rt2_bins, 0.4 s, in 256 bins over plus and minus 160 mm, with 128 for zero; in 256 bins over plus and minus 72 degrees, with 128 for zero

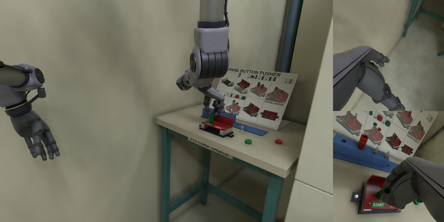R 412 -407 945, 0 1 -100, 15 -99 -1, 13, tips 15 33 124, 22 60 125, 5 61 124, -12 43 55, -28 40 51. L 129 230 934, -52 -32 -79, -84 1 54, 96, tips 15 12 123, 26 -105 124, 5 -106 125, -16 -106 122, -40 -102 103. Base. Camera -488 -38 1253, 94 -15 -30, -16 -99 1

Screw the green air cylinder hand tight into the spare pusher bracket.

0 127 127 128 128 128 39 255 128 128 128 128 128 128 128 128 128 128 128 128 128 128 128 128 128 128 128 128 128 0 128 128 128 128 128 128 128 128 128 128 128 128 128 128 128 128 128 128
